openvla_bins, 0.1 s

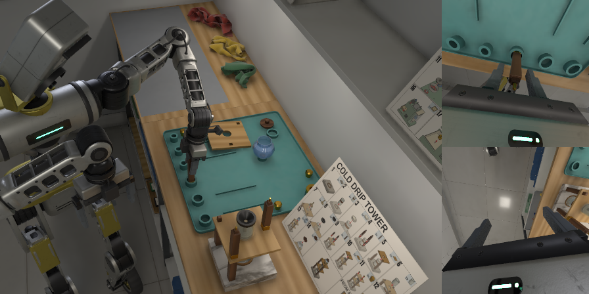R -262 145 1053, -4 72 69, 77 -42 48, 110. L -101 63 1530, -18 73 66, 31 67 -67, 46. Base. Camera 1205, 4 -72 -69

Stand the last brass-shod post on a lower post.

128 128 128 128 128 128 255 128 128 128 128 128 128 14 128 128 128
